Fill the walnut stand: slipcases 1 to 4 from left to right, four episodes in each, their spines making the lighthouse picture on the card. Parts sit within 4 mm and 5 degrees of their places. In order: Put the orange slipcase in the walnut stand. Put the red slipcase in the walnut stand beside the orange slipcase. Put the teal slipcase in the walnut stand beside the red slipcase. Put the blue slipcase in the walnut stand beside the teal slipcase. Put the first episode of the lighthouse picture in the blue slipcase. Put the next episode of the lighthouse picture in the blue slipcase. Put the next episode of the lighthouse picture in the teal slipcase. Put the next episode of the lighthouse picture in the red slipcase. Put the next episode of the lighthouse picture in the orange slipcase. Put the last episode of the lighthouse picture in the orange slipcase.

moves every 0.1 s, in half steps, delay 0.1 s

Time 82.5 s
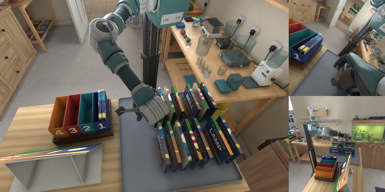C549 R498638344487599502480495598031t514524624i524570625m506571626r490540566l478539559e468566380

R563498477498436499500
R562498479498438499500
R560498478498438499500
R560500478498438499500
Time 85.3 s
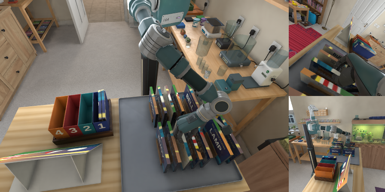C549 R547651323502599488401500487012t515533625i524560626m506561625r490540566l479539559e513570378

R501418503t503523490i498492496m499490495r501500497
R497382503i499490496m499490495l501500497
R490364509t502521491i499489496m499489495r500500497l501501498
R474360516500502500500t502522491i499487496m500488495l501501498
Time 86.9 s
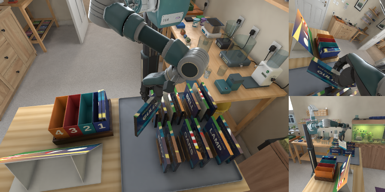C549 R507608342493599491421500561008t515536623i524559625m506559625r490542556l478542551e471543381

R438498532502566501500m499491496
R437498534500566500500
R437498534500566500500
R439498534501566498500
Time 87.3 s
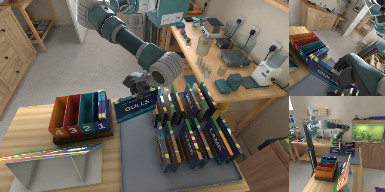C549 R495608348490599496457500590009t516536623i523560625m506559625r490543556l478541551e459545385

R440498532501566498500t501518493
R438498532500566500500
R438498532500568500500e432512548
R437498534500566500500
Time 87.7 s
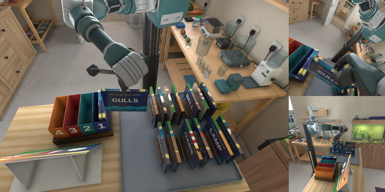C549 R482608354490600501501500600008t516536623i523560625m506559625r490543556l478541551e445549393

R437498534498566499500
R437498534498566499500
R436498531498566499500
R437498529500566500500
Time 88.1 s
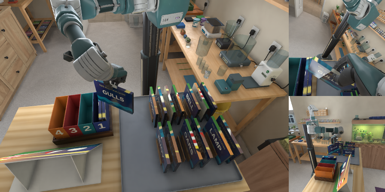C549 R469608360492600504546500589008t516536623i523560625m506559625r490543556l478541551e430553406

R435498528500566500500
R436498526498566499500
R433500523498566499500
R425502516498564499500
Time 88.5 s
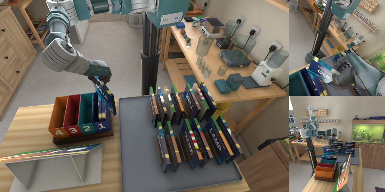C549 R456608366496600507581499559008t516536623i523560625m506559625r490543556l478541551e419561422

R422508508499560502500
R438526504499542502500
R465542501499520502500
R489534502
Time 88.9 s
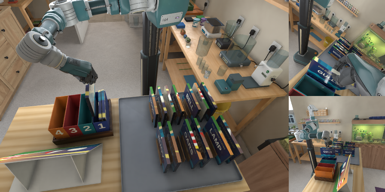C549 R441610367499600508598499522008t516536623i523560625m506559625r490543556l478541551e414567435

R500514500
R501500503498500499500
R501498503
hold
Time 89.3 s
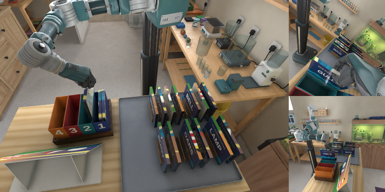C549 R440615367499600507598499520008t516536623i523560625m506559625r490543556l478541551e414567435

R507498505496498499500e501506498
R514502508493496495500e499514508
R517502511490494492500
R515502510492494493500
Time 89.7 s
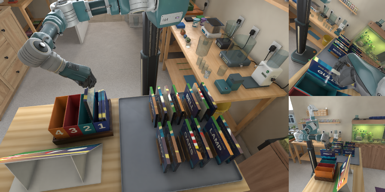C549 R441615367501600505598498521008t516536623i523560625m506559625r490543556l478541551e413569437

R510504508t500518493i499490496
R507510505
R502516505
R501516509
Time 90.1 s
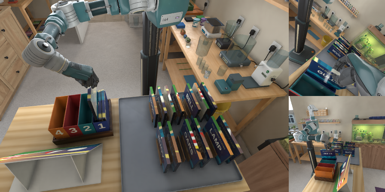C549 R443616368504600502597496524008t515536623i523559625m506559625r490543556l478541551e413570438

R500516511
R501516509
R502526501504500500500
R504542491509500499500
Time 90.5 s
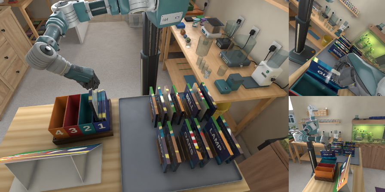C549 R443620369504600502597496524008t515536623i523559625m506559625r490543556l478541551e413570439

R505558487511500500500
R503566488507500498500
R501570496504500495500e514476454
R499572502504500491500
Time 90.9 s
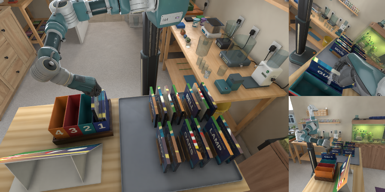C549 R443631367505600508597493524008t515536623i523560625m506559625r490543556l478541551e415566432

R500560504501500492500
R501536503
R503514503499500497500
R502506505500500496500
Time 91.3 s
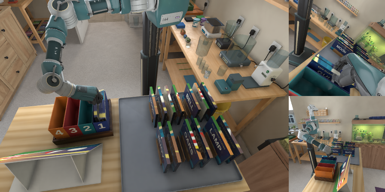C549 R443643366510599510596488524008t515536623i523560625m506559625r490543556l478541551e417563425

R500502504
hold
R501498503
hold
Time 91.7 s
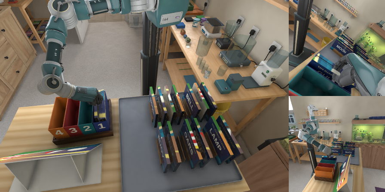C549 R443644366511599509596487524008t515536623i523560625m506559625r490543556l478541551e418563424

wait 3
R502496505
hold
R502496505
R502496505
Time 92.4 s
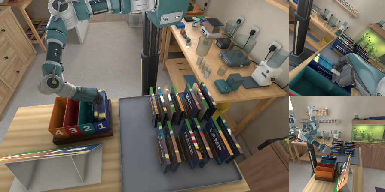C549 R443644366511599509596487524008t515536623i523560625m506559625r490543556l478541551e418563424

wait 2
R500498504t500514495i499492497m500493497
Rt500505498i500497499m500498499
Rt500499500i500501500m500501500
R505492504t500499500i500501500m500501500
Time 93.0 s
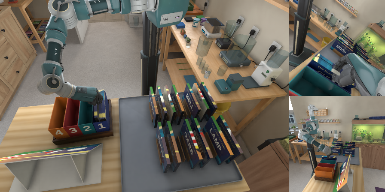C549 R443644367511599509596487524009t515536623i523560625m506560625r490543556l478541551e418563425

R515478506t500498500i500502500m500502500
R531468508t500498500i500502500m500502500
R568472514499502502500t500494500i500506500m500506500r500499501l500499501
R604482519497504503500t500491501i500508501m500508500r500499502l500499504
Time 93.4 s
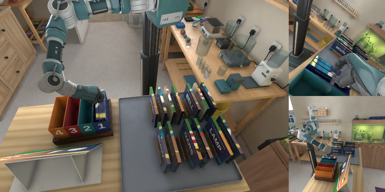C549 R446641367511599509596487524014t515533623i523562625m506562625r490543556l478541551e417564427

R629490522496504505500r500498506l500499503
R634494525496506505500i500503500r500499504l501499506
R635496523496506505500t500498500r500497504l501499504
R634498525493506506500r500498503l501499504
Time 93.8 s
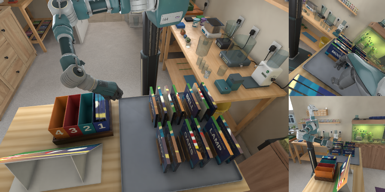C549 R468639370508599507597490521030t515525624i523570626m506570625r490541561l478540555e416564429

R635498523493506506500r500499503
R636500525494506504500
R635502523494506504500
R634506525494506504500r500501501
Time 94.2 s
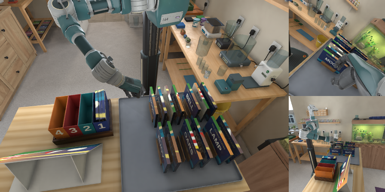C549 R495638374504600504598495517031t515524624i523570625m506570625r491539564l479539559e419562421

R631510523496506505500
R622516522496506505500r500501501
R596526518
R563530514
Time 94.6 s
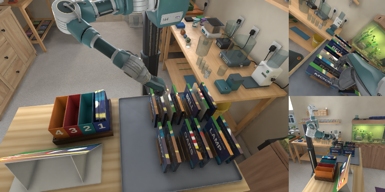C549 R520640378500600501599500513031t515524624i523570625m506570625r491540565l479539559e431560405

R529522509
R509508504
hold
hold
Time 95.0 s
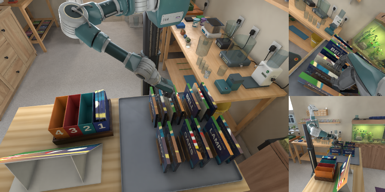C549 R529645379500600501599500513031t515524624i523570625m506570625r491540565l479539559e437560398

R503500503
R501514503t500505500i500495500m500494500
R497538501497498501500t500511500i500490500m500488500
R496546500t500511500i500489500m500488500
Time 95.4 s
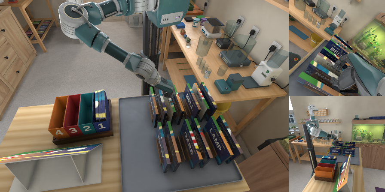C549 R529645379500600500599500513029t515525624i523569625m506569626r491540565l479539559e437560398

R497528501t501503499i500499500m500498499
Rt501511496i499495498m500495497r499500499l500500498
Rt502520492i498491496m500491495r499500497
R500496504t503525490i498487495m499487494l501500497
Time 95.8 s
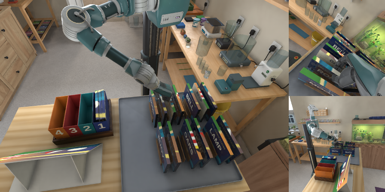C549 R528652379500600500599500514012t515534623i523561625m506560625r490540565l479539559e439562397

R501492503r500500497
R501472503r500500497l501501497
R503442503
R504410501r500500497l500500498e476468523
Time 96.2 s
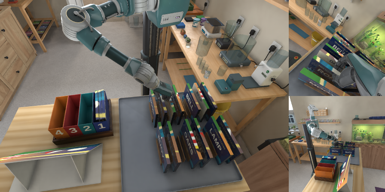C549 R528650379500600500599500514008t515536623i523560624m505559624r490540562l479539556e438562398

R504384501r500501497l500500498
R497372501
R491368501
R467380498t502523491r500501498l500501498
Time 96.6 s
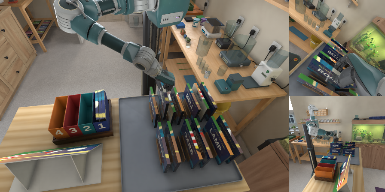C549 R528629379500600499599500514008t515536623i523560624m505559624r490541558l479540553e433556403

R436400492
R404434488
R381468486r500501499l500501499
R371492484500498500500
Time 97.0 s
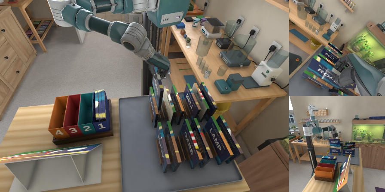C549 R516609377500600499599500514008t515536623i523560624m505559624r490541556l478541551e424556414

R369500483499496502500t502522491i499489496r499502499l500501500
R371500484e473536569
R371500484499496502500
R369500483499496502500
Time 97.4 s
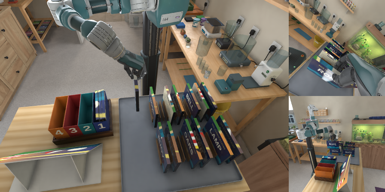C549 R490608374500600498599500515008t515536623i524560624m505559624r490543555l478542551e415564430

R367502484499496502500t501521491m501489495
R368500485499496502500e492518531
R368500485e495516524
R371504484499496504500e498510510
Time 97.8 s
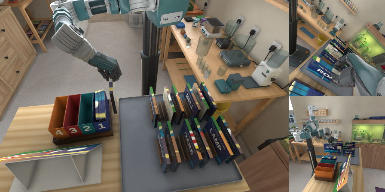C549 R464608370501600497598500518008t515536623i524559624m507559625r489543555l478542551e413568439

R373510485t501520492i498490497m498489495
R399522488
R440538494499498502500
R477538499
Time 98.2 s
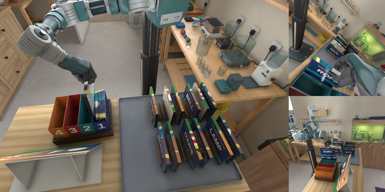C549 R440610367500600496598500519008t515536623i524560625m506559625r489543555l478542551e412570441

R495522502t502519492m500490495
Rt502518493i498491496
hold
hold
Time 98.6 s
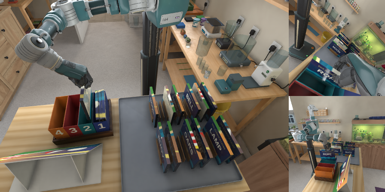C549 R436615367500600496598501520008t515536623i523559625m506559625r489543555l478542551e412569440

Rt502519492
Rt502520492i499490497m499489495
R502500501
Rt502521491i498489496
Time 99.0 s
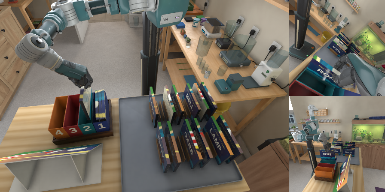C549 R436615367500600496598501520008t515536623i523560624m506559625r489543555l478542551e412569440

Ri498489496
Rt502520492
hold
hold
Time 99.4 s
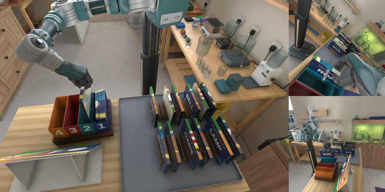C549 R436615366500600496598501520008t515536623i523560625m506559625r489543555l478542551e412569440

R498508499503498499500
R494516498508496497500
R493516495508496497500
R497508497503496497500
R512502503501498498500
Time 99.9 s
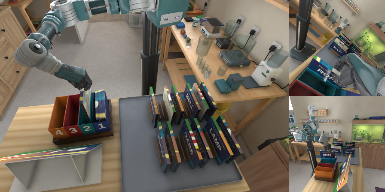C549 R435618366501600500598499522008t515536623i523560625m506559625r489543555l478542551e413568437

R529498509
R536496512
R534498511
R522500511498500499500
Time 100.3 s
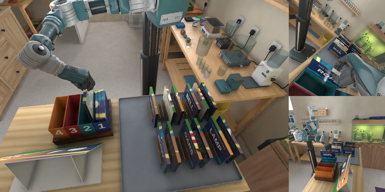C549 R439618366502600500597498523008t515536623i523560625m506559625r489543555l478542551e413567437

R510500508494500498500e498510510
R505500510492500499500e497516518
R508500514492500499500
R505510515t501519492
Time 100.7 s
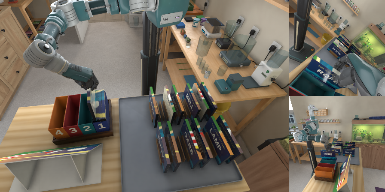C549 R442618367503600497597498523008t515536623i523560625m506560625r489543555l478542551e413569440

R500520511
R496540500504500500500
R494562493508500501500
R490578492510500502500t504520492
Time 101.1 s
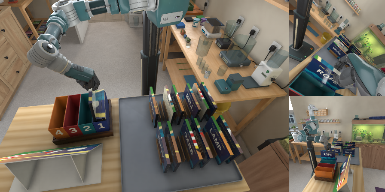C549 R443621368503600496597498523008t513536623i523560625m505560625r489543555l478542551e412570441

R495576491
R499568497503500499500
R503564503e509478467
R500548504e506480472
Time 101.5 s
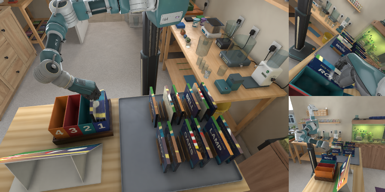C549 R441637366503600501597497523008t513536623i523560625m506559625r489543555l478542551e414566434

R501530503498500499500
R502512501
R502502501
R502498501500500500500
